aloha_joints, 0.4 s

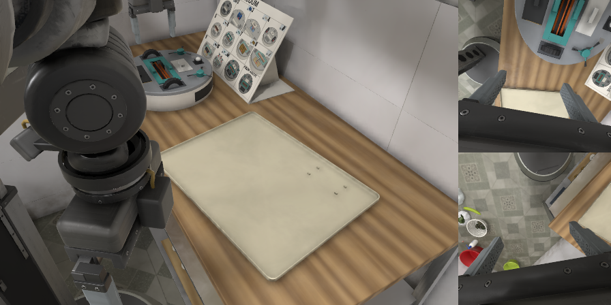R joints 107 25 -97 143 -77 9 -152, 349 -168 335, 0 0 -100, 0 100 0, 110. L joints 61 123 -87 134 -64 -3 49, 122 577 260, 0 0 -100, 78 63 0, 90. Torso joints 877. Base. Camera 478 -370 668, -12 76 -64, 99 16 0
[1.066, 2.148, -1.521, 2.331, -1.108, -0.055, 0.860, 0.82, 1.876, 0.436, -1.699, 2.503, -1.348, 0.164, -2.645, 1.00, 0.877, 0.000, 0.000, 0.000]

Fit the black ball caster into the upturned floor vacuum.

done
